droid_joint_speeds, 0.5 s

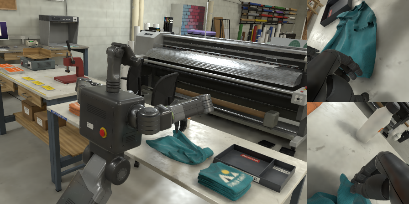R joints 98 13 -114 84 60 -50 74, 568 16 57, 0 0 -100, 96 26 0, 0, tips 15 42 126, 20 54 127, 2 48 126, -12 47 122, -27 49 109. L joints 83 63 -92 128 82 -47 -4, 356 141 83, 0 0 -100, -37 93 0, 35, tips 15 -22 124, 21 -72 126, 4 -72 125, -13 -73 121, -27 -75 109. Torso joints 283. Base. Camera -770 -941 778, 71 63 -31, 68 -74 6

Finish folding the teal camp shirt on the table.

[-0.02, 0.07, -0.02, -0.13, 0.02, 0.36, -0.38, 0.99, 0.000, 0.000, 0.000, 0.000, 0.000, 0.000, 0.000, 0.000, 0.000, 0.000, 0.000, 0.000, 0.000, 0.000, 0.000, 0.00, 0.00, 0.00, 0.00, 0.00, 0.00, 0.00, 0.63, 0.000, 0.000, 0.000, 0.000, 0.000, 0.000, 0.000, 0.000, 0.000, 0.000, 0.000, 0.000, 0.000, 0.000, 0.000, 0.001, 0.000, 0.000, 0.000]
